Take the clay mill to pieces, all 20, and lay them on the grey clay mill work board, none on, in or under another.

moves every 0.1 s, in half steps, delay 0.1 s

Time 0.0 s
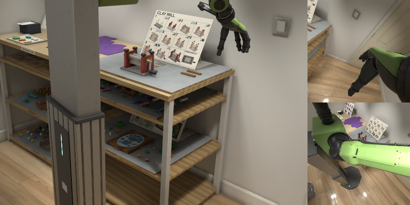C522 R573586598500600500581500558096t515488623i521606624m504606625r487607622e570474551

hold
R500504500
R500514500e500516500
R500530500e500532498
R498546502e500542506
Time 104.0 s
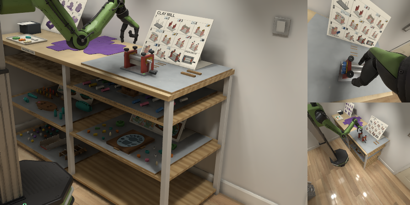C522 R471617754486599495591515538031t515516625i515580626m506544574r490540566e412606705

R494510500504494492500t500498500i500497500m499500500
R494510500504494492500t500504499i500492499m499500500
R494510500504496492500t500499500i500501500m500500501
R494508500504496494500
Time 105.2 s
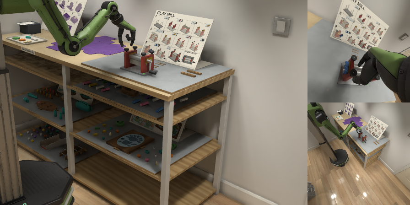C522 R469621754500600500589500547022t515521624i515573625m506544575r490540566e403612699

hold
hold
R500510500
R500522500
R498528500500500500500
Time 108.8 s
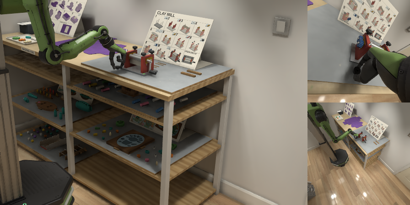C522 R457651743500600500588500548012t515527624i515566625m507544566r489542558e385619682

Rt500509498i501490497m500501498r500501498
R500500500m500501498
R500500500500500500500
Rt500507499i501493499
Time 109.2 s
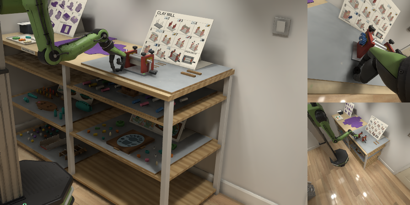C522 R457653744500600500588500548012t515528624i515565625m507545564r489543556e384619682

Rt500502500i500498500m500500501
Rt500499500i500501500
Rt500498500i500502500
Rt500497500i500503500
Rt500496500i500504500
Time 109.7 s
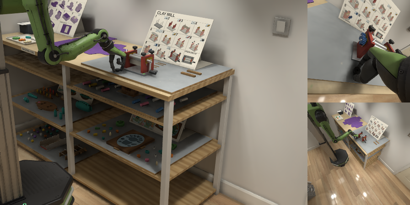C522 R457653744500600500588500548016t515526624i515567626m507545564r489543556e384619682

Rt500496500i500505500m500498504r500498505
Rt500497500m500498507r500499505
Rt500498500m500499507r500499505
Ri500501500m500500505r500499505
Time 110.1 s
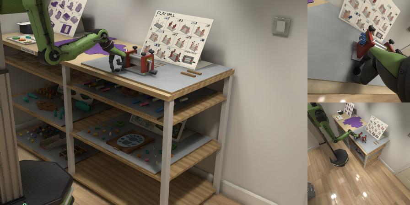C522 R457653744500600500588500548021t515522624i515572626m507543569r490542560e384619682

Rr500499505
Rm500500502
R500494500
R500476500
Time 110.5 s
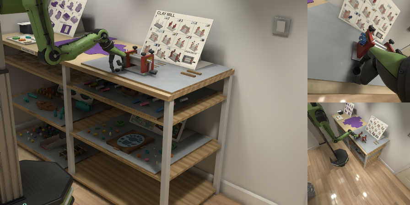C522 R457653744500600500588500548022t515521624i515573626m507543573r490541566e384619682

R500452500
R500422500498500498500
R500398500
R500386502498502498500
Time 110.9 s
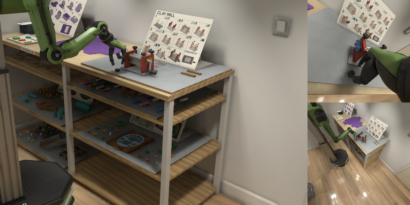C522 R457641743501600499588499548022t515521624i515573626m507543574r490541566e386619682

R504388506
R523406525
R546428550502498500500
R565452569502496500500
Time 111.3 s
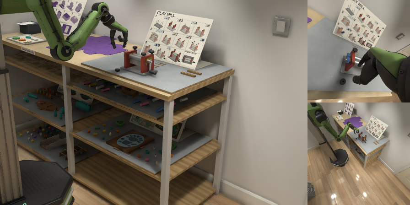C522 R460620747502600499588499547022t515521624i515573626m507543574r490541566e396616690

R576470579502494500500
R576490579500492502500
R567510571500494502500
R542532546500496502500
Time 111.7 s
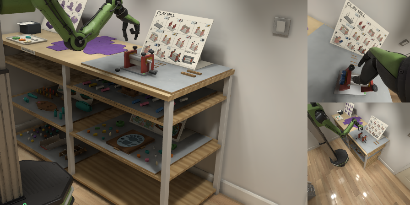C522 R476615763501600500586500551022t515521624i515573626m507543574r490541566e409607706

R517546519
R502534502
R498514498
hold
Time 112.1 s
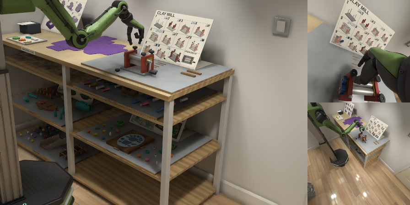C522 R479621767500600500585500552022t515521624i515573626m507543574r490541566e411605710

hold
R500512500
R500522500
R500528498
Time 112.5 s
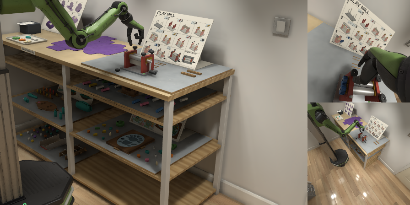C522 R479623767500600500585500552022t515521624i515573626m507543574r490541566e410606709

R500526500
R500516500
hold
R498500500
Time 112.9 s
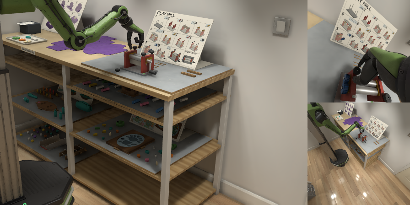C522 R480627767500600500585500552022t515521624i515573626m507543574r490541566e409607708

hold
Rt500504500i500495500
R500500500t500505500i500494500
Rt500505500i500494500
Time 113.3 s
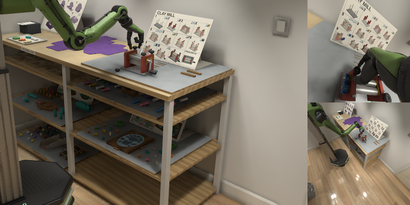C522 R479627766500600500585500552019t515523624i515571626m507543574r490541566e408607708

Rt500504500i500494500
Rt500504500i500494500
Rt500504500i500499500
Rt501502500i501495499
Rt501506498i502491497m500500499r500500499
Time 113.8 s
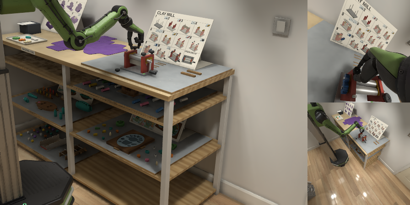C522 R479627766500600500585500552013t515527625i515567626m507543574r490541566e408607708

Rt501510497i502486496m500500497r500500497
Rt501511497i502486496
R498496500m500500497r500500497
R498478500m500500497r500500497
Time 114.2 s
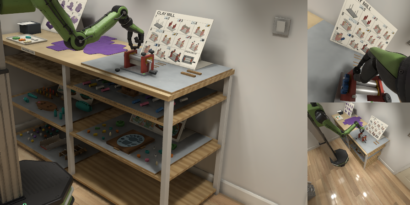C522 R480627766500600500585500552011t515528624i515565625m507544571r490541563e409607708

R496458496m500500497
R487458469502508498500m500500497r500501497
R473472437502516498500
R462494412500520498500i501488497m500500497r500501497
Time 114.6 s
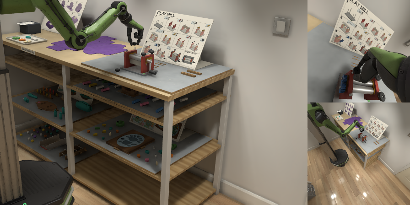C522 R478621764501600501586499550011t515528624i515565625m507544568r490541560e409607707

R459510402500520498500
R459532402498520498500m500500497r500501498
R462550412496518500500
R473576437496510502500
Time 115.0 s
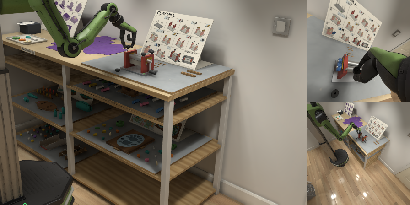C522 R470623745503600501593497537011t515528624i515565626m507544564r489542557e403613690

R486596465498504502500m500501499r500501499
R495606484500500504500
R498602496502500504500
R500578500502498502500
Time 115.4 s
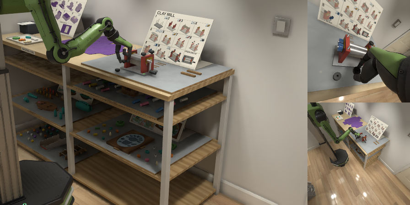C522 R466641736501600499594499533012t515528624i515565626m507544563r489543556e394616677

R500552500
R500524500
hold
R500500500
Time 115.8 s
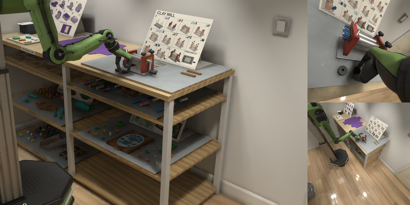C522 R466653736500600500594500534012t515528624i515565626m507545563r489544556e391617677

hold
R500500500500500500500t501509498i501491498
Rt500503499i500497499
Rt500499500i500501500
Rt500498500i500502500
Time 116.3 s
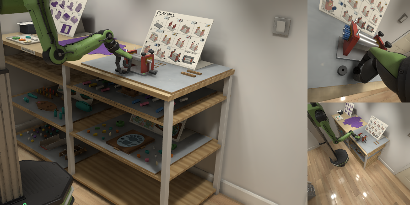C522 R466653736500600500594500534012t515527624i515565626m507545563r489544556e391617676

Rt500497500i500503500
Rt500496500i500504500
Rt500494500i500508500m500499505r500498504
Rt500497500m500498507r501497506
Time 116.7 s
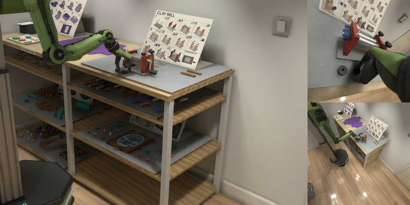C522 R466653736500600500594500534018t515523624i515569626m507545563r489543556e391617676

Rm499499509r501497507
Rm499500506r500499506
Ri500499500m500501504r500500504
hold
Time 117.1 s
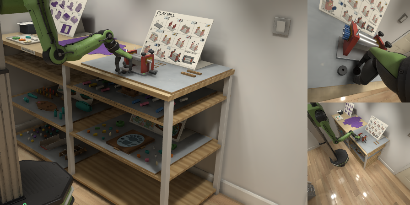C522 R466653736500600500594500534023t515521624i515575626m506543572r490540564e391617676

R500496500r500500501
R500480500r500500501
R500458500498500498500
R500430500
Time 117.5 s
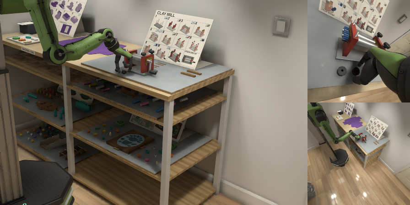C522 R466651736500600500594500534023t515521624i515574626m507544574r490540566e391617676

R500410502498502498500
R508398502498504498500
R520400499498508498500
R548416496498516498500
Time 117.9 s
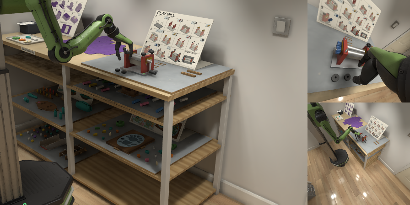C522 R468632736503600498595498532023t515521624i515573626m507544574r490540566e396616678

R576438494500522500500
R594460494502528502500
R596476492504528502500
R574498491504522502500
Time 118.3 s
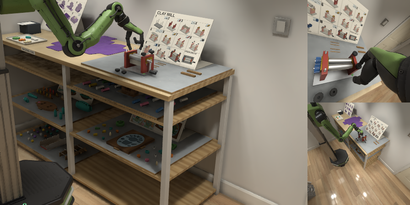C522 R483620735502600499599499515023t515521624i515573626m507544574r490540566e411609684

R544514494502514502500
R518514495
hold
R500502498
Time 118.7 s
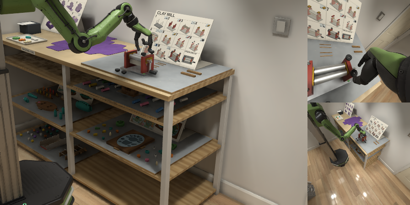C522 R492622734500600500600500507023t515521624i515573626m507544574r490540566e418605686

hold
R500502500500500500500
R500510500
R498520500500498500500
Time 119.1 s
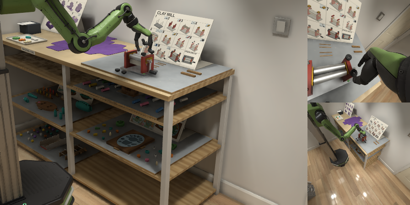C522 R492622733500600500600500507023t515521624i515573626m507544574r490540566e418605686

R498528500
R498526500500498500500
R498516500
hold
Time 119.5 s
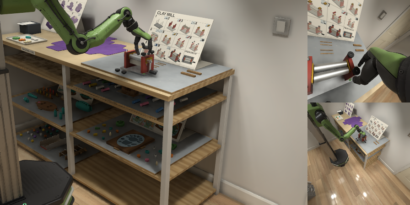C522 R491627733500600500600500508023t515521624i515573626m507544574r490540566e416606685

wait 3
Rt500505500i500494500
hold
Ri500494500
Rt500504500i500493500
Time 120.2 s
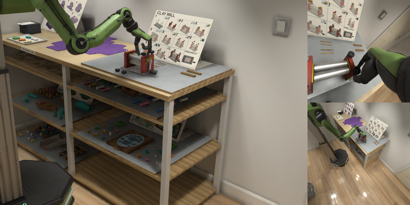C522 R491627733500600500600500508016t515525624i515568626m507544574r490540566e416606685

Rt500504500i500493500
Rt500504500i500498499
Rt501503499i501494498
Rt501507498i502490497m500500498r500500498
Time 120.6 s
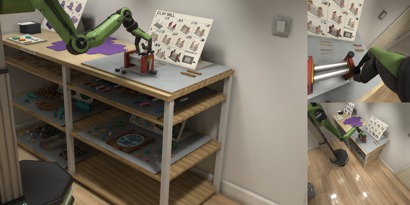C522 R491627733500600500600500508013t515527625i515566626m507544574r490540566e416606685

Rt501511497i502486496m500500497r500500497
Rm500500497r500500497
R500490502m500500497r500500497
R500472502m500500497r500500497
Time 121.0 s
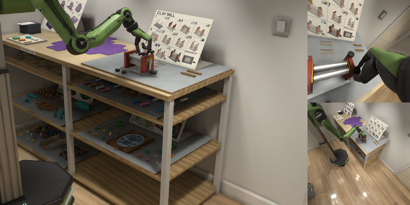C522 R491627733500600500600500508012t515527624i515564625m507544571r490540563e416606685

R496464494498502498500m500500497r500500497
R487472479498504498500
R478502461498508496500t501511497i502488497m500500497r500501497
R469538443498510496500
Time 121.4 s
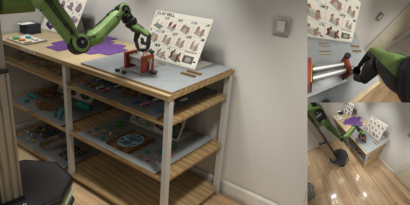C522 R490622731502600499600498506012t515527624i515564625m507544567r490541560e417606684

R469570441498508498500m500500497r500501498
R478590455500504502500
R487600475m499501498r500501498
R496600492504498504500
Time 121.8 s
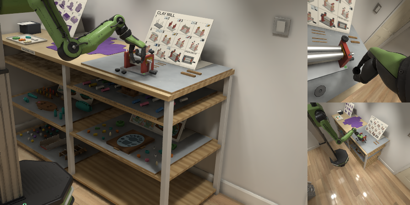C522 R485637720502600498600498501012t515527624i515564626m507544564r490542557e409609671

R498584500504496504500
R500560500502496502500
R500534500
hold
